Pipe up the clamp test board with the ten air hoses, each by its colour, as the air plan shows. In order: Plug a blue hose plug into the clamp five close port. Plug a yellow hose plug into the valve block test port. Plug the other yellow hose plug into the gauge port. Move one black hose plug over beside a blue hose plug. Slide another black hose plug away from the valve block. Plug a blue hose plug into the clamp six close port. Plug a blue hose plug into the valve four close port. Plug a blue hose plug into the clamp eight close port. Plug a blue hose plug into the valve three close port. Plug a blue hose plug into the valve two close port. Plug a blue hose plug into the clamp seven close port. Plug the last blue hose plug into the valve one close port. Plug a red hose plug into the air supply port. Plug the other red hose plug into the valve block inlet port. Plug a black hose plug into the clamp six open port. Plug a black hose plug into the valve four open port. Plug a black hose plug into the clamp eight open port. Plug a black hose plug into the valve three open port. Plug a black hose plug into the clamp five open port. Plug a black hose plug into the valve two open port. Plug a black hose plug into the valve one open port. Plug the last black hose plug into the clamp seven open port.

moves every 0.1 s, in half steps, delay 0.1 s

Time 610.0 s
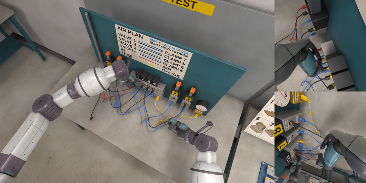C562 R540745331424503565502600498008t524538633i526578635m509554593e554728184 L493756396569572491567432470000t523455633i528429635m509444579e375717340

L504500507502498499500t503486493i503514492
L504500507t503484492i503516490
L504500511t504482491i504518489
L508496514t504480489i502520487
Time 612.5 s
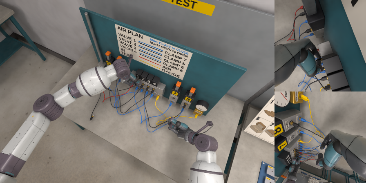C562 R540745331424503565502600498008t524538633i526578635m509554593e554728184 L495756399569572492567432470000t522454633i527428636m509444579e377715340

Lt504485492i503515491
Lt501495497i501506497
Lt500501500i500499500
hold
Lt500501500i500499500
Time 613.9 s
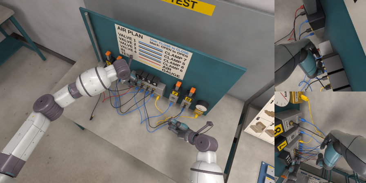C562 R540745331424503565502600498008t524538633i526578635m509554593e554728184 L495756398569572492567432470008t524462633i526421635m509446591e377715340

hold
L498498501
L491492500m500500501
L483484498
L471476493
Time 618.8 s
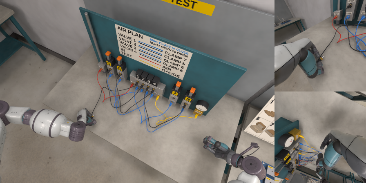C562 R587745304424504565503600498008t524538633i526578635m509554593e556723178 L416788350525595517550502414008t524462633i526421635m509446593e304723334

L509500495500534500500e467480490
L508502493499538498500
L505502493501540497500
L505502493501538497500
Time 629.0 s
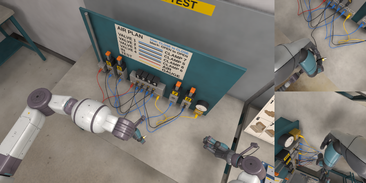C562 R587745305424504565503600498008t524538633i526578635m509554593e556721178 L505750306556575465550436442000t524456633i528430636m509444579e381701340

L566508550493470492500
L567510557495472491500e541508487
L565512560496474493500
L560512563496474493500
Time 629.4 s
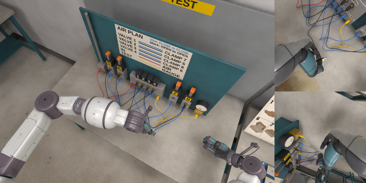C562 R587745305424504565503600498008t524538633i526578635m509554593e556721178 L518752317565571473557431456000t524456633i528430636m509444579e389703337

L559510561496476493500
L554508561496476493500e539504483
L554506562496476493500
L553504564499482494500
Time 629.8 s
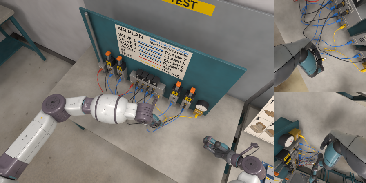C562 R587745305424504565503600498008t524538633i526578635m509554593e556721178 L531753330572567482561427469000t524456633i528430636m509444579e398705333

L553510567502492495500
L547510573505500493500e535498481
L540510576507504492500
L530506575507504492500
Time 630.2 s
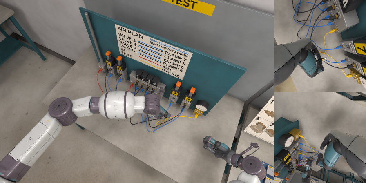C562 R587745305424504565503600498008t524538633i526578635m509554593e556720178 L541755344575565485559425472000t524456633i528430636m509444579e406705329

L522506565506504494500
L515502553
L510500535505502497500
L503498519
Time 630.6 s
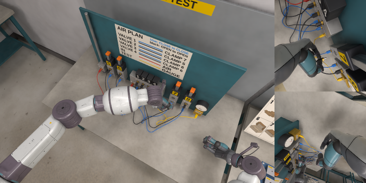C562 R587745305424504565503600498008t524538633i526578635m509554593e556720178 L546756356576563484556424468000t524456633i528430636m509444579e410706326

L499498507t501493497i500508495
L499498503t501496499i500506497
hold
hold
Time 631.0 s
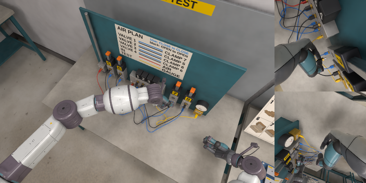C562 R587745305424504565503600498008t524538633i526578635m509554593e556720178 L546756358577562485555424467000t525456633i527430636m509444579e410706326

L506500511498498501500
L511500519496496500500
L513502525494496501500e530484484
L512502523496496502500t501495498
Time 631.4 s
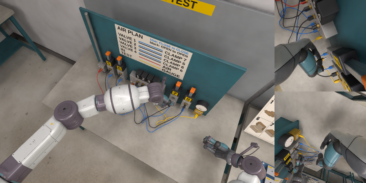C562 R587745305424504565503600498008t524538633i526578635m509554593e556721178 L547756360577562485556423469000t525456634i527430636m509444579e414705324

L507498517t501494497i501507496
Lt501493496
L498500501500500500500t501495498i501505497
L498500501
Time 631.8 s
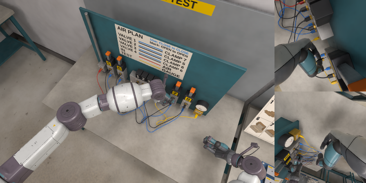C562 R587745304424504565503600498008t524538633i526578635m509554593e556721178 L549756363577563485557423471000t525456633i527430636m509444579e416703323

hold
hold
L502500504
L503500505
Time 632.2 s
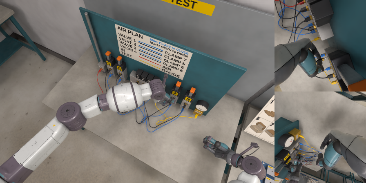C562 R587745305424504565503600498008t524538633i526578635m509554593e556721178 L549756363577563485557423471000t525456633i527430636m509444579e416703322

L506498506
L506498506
L506498506
L504500507
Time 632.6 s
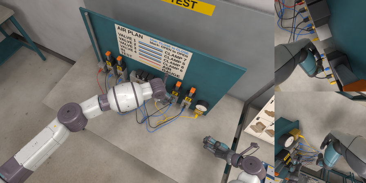C562 R587745305424504565503600498008t524538633i526578635m509554593e556721178 L550756364576563485557423471000t525456633i527430636m509444579e418703321

L503500505
Li501506496
Lt501494498i502507496
Lt501493497i502508495
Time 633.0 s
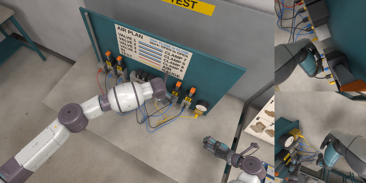C562 R587745304424504565503600498008t524538633i526578635m509554593e556721178 L550756365577563485557423471000t525456633i527430636m509444579e419703320

Lt501490496i502511494
L502500504502498499500t502484492i503516490m500500501
L502500504502496499500t503479488i504521486
L501500506504494498500
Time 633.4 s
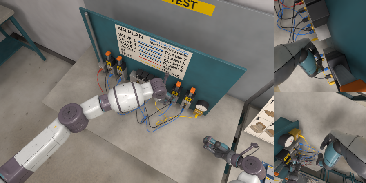C562 R587745304424504565503600498008t524538633i526578635m509554593e556721178 L550756365577562486557423471000t524455633i527430636m509444579e419703321

L502500508
L504498511504498498500m500500499
L505498513502498499500
L504498511
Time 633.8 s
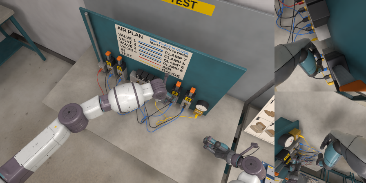C562 R587745304424504565503600498008t524538633i526578635m509554593e556721178 L551756366578562489557423471000t524455633i528429636m509444579e419703320

hold
hold
L502498512
L504498516
L505498518
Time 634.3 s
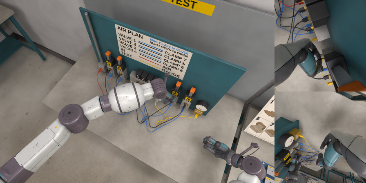C562 R587745304424504565503600498008t524538633i526578635m509554593e556721178 L551756367578562489557423472000t523455633i527429636m509444579e420703319

L506498515
L507498517
L508498518
hold
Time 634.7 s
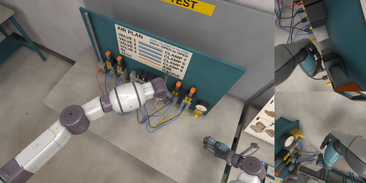C562 R586745304424504565503600498008t524538633i526578635m509554593e556721178 L552756367578562489557423472000t522454633i527429636m509444579e422703318

hold
L506498515
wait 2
L503498510
L501500506
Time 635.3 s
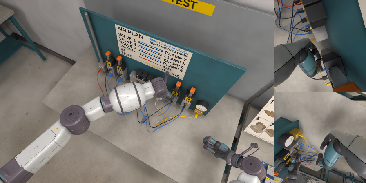C562 R586745304424504565503600498008t524538633i526578635m509554593e556721178 L552756367578562490557423472000t521454633i527429636m509444579e422703318

L498498501
R501502502 L497498499e492492507
L497498499
L497498499
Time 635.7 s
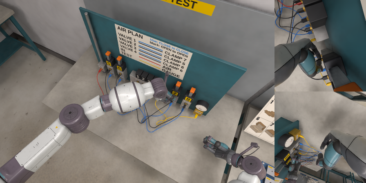C562 R587745305424504565503600498008t524538633i526578635m509554593e556721178 L552756367578562490557423471000t522454633i528429636m509444579e420702320

hold
hold
Lt502489495i501512494
Lt499500500i500501500
Lt500501500i500499500
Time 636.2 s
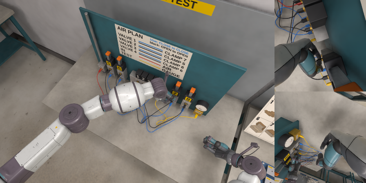C562 R587745305424504565503600498008t524538633i526578635m509554593e556721178 L551756367578562489557423471000t522455633i527429637m509444579e420702320

hold
Lt500501499i500499499
Lt500502500i500498500
Lt500505500i500494500m500500501
Lt501506500i499492499m500501506
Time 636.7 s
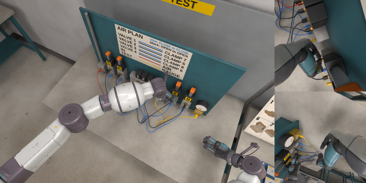C562 R587745305424504565503600498008t524538633i526578635m509554593e556721178 L551756367578562489557423471001t522457633i527427636m509444579e420702320

Li499495499m500502509
Lt501502500m500502509
Lm500500507
Lt501500501i500501500m500499505
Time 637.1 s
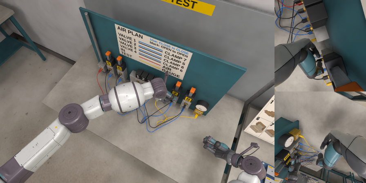C562 R587745305424504565503600498008t524538633i526578635m509554593e556721178 L551756367578562489557423471008t523462633i526421636m509446588e420702320

hold
Lt501500500m500500502
hold
hold
L490492499
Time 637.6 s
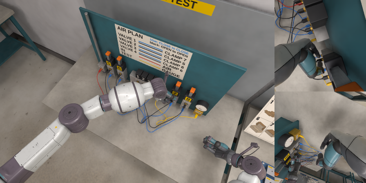C562 R587745305424504565503600498008t524538633i526578635m509554593e556721178 L551756367578562489557423471008t524462633i526421636m509446593e420702320

L478484498
L465478494
L458478486
L456478478
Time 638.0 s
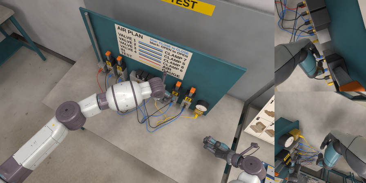C562 R587745305424504565503600498008t524538633i526578635m509554593e556721178 L546753366578562490557423471008t524462633i526421636m509446593e411701326

L461482475
L476490481
hold
hold
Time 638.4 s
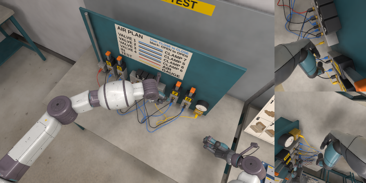C562 R587745305424504565503600498008t524538633i526578635m509554593e556721178 L540749362578562490557423471008t524462633i526421636m509446593e404701330

hold
R501500497t500498500i499502500 L486494483497500499500t500502500i500498500e479494512
R498498492t500494500i499506500 L468486463495500498500t500506500i499495500
R494494489t500491502i499509500 L443480447494498497500t500509502i499492500
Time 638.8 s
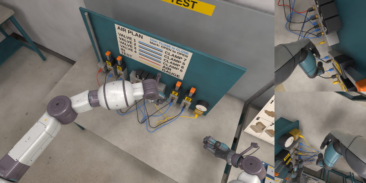C562 R587745304424504565503600498009t524537633i526579635m509554593e556721177 L538749360578562489557423472009t524463633i526420636m509446593e400701333

R490494490t500489502i499510500 L429480436491498496500t500511502i499490500e415506537
R490496490t499489503i498511503 L421480436490498494500t499511502i498489502
R491498487t496489508i497511509 L424478441488498495500t498510507i498490507
R493498488t497490512i497510513 L434484454489500497500t496510513i497491512
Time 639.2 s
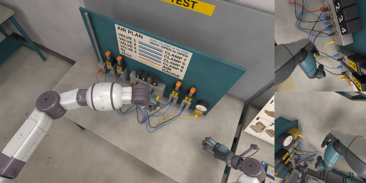C562 R585745302424504565503600498029t523524636i524593637m509554593e556720174 L524745348581558488555419478029t524476636i524408637m509446593e382703340

R497498490t499491514i498509515 L446486468490500499500t498509514i498493515
R496500493t501490510 L455490477492500498500t502509511i499490511e462558502
R496500493t503490506i500510505 L455490481492500498500t503509505e475608491
R495500491t502490502i500511501 L436496492491500491500t501511503i500488502e448614492
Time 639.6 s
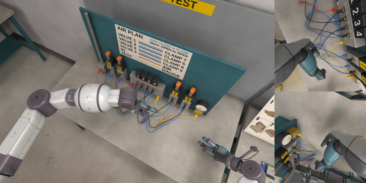C562 R584744300424504565503600498048t522510652i521605654m509554593e556720171 L513741341582556486553417483048t522489652i522395654m509446593e373713341

R496498489t500489501i500512500 L417496502489502483500t501512501i499488501
R494494485502500499500t499488500i500511500 L402492517489504476500t501513500i500487500
R491496484t498488500i500509500 L398494526490506474500t498512499i500490499
R490498485t499489498i500510498 L399496537491506475500t498511498i501491498e366540493
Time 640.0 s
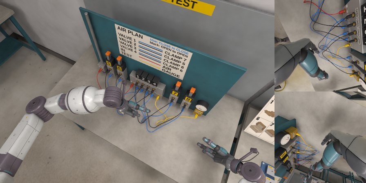C562 R583744297424504565504600498071t522496654i521621655m509554593e556720167 L497740342588544481543410488070t524503653i521379655m509446593e352727341

R491498487t500492498 L404500546492506477500t498508498i500493498
R493500488 L410502552492506477500t499505499
R492500486 L411504553492504477500
R492500486t500499500 L412500553493504479500e400520475
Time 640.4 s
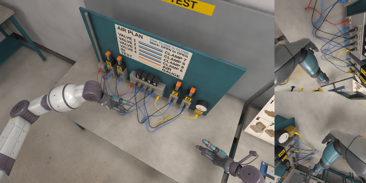C562 R581743295424504565504600499083t522487652i521627653m509554593e556719163 L478739351593528476527404492085t521513651i521371653m509446593e328734337

R493498483 L412498553494504481500
R493498483 L414498552493504479500
R494500485 L413504550493506479500
R495498487 L412506551494504481500
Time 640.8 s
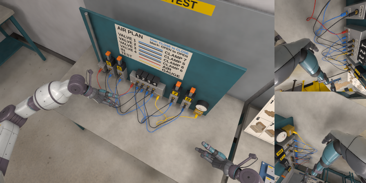C562 R580743291424504565504600499084t522486652i521627653m509554593e556718159 L460738361595513473513401496085t521514652i521371653m509446593e310737331

R495496487 L410508552496504484500e428504469
R493496488 L409508550497502490500
R492496486 L407506546
R492498486 L407506542
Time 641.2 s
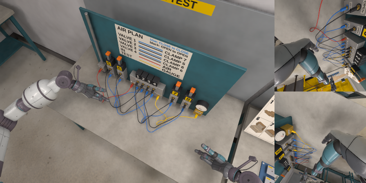C562 R578742289424504565504600499084t522486652i521627653m509554593e555717156 L442739371596504471504400499085t521514652i521371653m509446593e296737325

R492496486 L409502543
R493496488 L408504544
R493496488 L406502545
R492498486 L405504547e455478481
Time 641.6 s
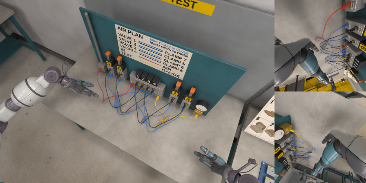C562 R577742286424504565504600499084t522486652i521627653m509554593e555715152 L423740380596504471504400499085t521514652i521371653m509446593e286734321

R491498484 L406502549
R492500486 L414504547
R494498489 L424506540
R496500493 L443506529
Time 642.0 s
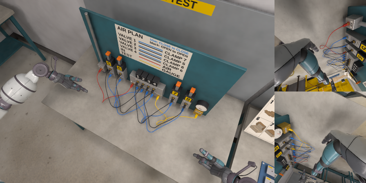C562 R575741283424504565504600499084t522486652i521627653m509554593e555714149 L404740390595504471504400499085t521514652i521371653m509446593e279730318

R499498494 L460502522
L479500512
hold
L500500500
